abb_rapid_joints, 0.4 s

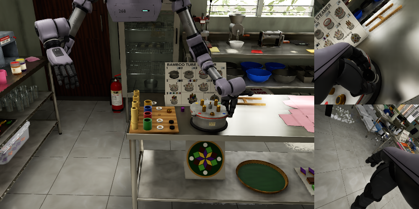R joints 11 30 122 48 -92 -12, 481 -310 413, 0 0 -100, 82 57 0, 96, tips 15 -12 123, 26 105 124, 5 106 125, -16 106 122, -40 102 103. L joints 6 22 65 11 -108 160, 280 506 117, 1 0 -100, 99 -17 1, 40, tips 15 -19 124, 23 -74 125, 5 -75 125, -11 -40 66, -27 -38 59. Torso joints 706. Base. Camera 1582 -103 806, -90 13 -43, 14 99 0
T_ROB_R: MoveAbsJ [11.5,30.3,122.2,47.9,-92.1,-11.6], vmax, fine, tool0;
T_ROB_R: g_MoveTo 96.0;
T_ROB_R: Set_thumb [15.0,-12.0,123.1];
T_ROB_R: Set_index [25.9,105.5,124.4];
T_ROB_R: Set_middle [5.0,106.2,125.3];
T_ROB_R: Set_ring [-16.1,106.2,121.7];
T_ROB_R: Set_little [-39.7,102.0,103.2];
T_ROB_L: MoveAbsJ [6.0,22.4,65.5,11.3,-108.0,160.4], vmax, fine, tool0;
T_ROB_L: g_MoveTo 40.4;
T_ROB_L: Set_thumb [15.3,-19.1,124.3];
T_ROB_L: Set_index [23.0,-74.4,125.3];
T_ROB_L: Set_middle [5.0,-74.6,125.3];
T_ROB_L: Set_ring [-11.3,-39.9,65.8];
T_ROB_L: Set_little [-27.1,-37.7,59.4];
Set_torso [706.3];
Set_base [0.0,0.0,0.0];

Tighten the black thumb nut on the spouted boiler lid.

T_ROB_R: MoveAbsJ [11.4,30.3,122.2,48.0,-92.1,-11.5], vmax, fine, tool0;
T_ROB_R: Set_thumb [15.0,-11.9,123.1];
T_ROB_R: Set_index [25.9,105.4,124.4];
T_ROB_R: Set_ring [-16.1,106.2,121.8];
T_ROB_L: MoveAbsJ [5.2,21.7,66.4,8.6,-107.2,156.8], vmax, fine, tool0;
T_ROB_L: g_MoveTo 28.8;
T_ROB_L: Set_thumb [15.3,-24.1,124.3];
T_ROB_L: Set_index [22.8,-67.5,125.3];
T_ROB_L: Set_middle [5.0,-67.6,125.3];
T_ROB_L: Set_ring [-11.5,-39.9,65.9];
T_ROB_L: Set_little [-27.3,-37.6,59.4];
Set_base [0.1,0.0,0.0];
